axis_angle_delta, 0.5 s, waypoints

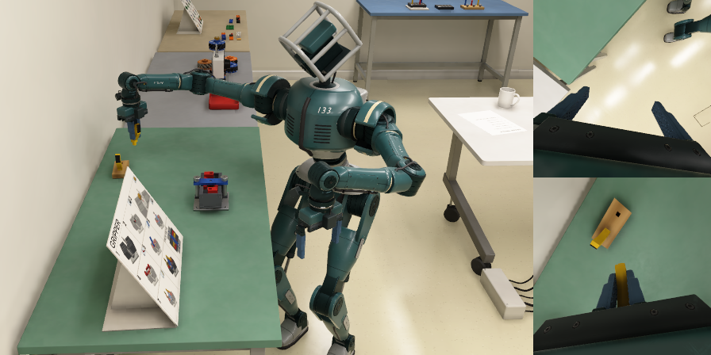R 359 -612 173, 0 2 -100, -100 -8 0, 17. L 551 325 174, 0 0 -100, -96 28 0, 110. Base. Camera 1655 977 1046, -71 -53 -46, -60 80 1

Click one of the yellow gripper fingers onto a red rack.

right position: 0.6 12.9 -0.3; rotation: 0.01 0.00 1.00 42.3; gripper: 0.7
left rotation: 0.52 -0.24 -0.82 0.4
base: 0.0 0.0 0.0
